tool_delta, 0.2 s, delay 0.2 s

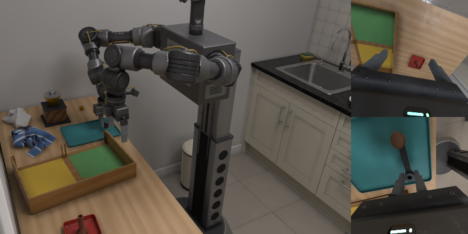R -328 953 1596, 0 100 -1, 87 0 49, 26. L -184 683 1098, 0 100 0, 52 0 -85, 110. Base. Camera 1010, 2 49 87, 100 -5 0

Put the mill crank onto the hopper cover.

R503496396500500500474 L501500500 B500500500
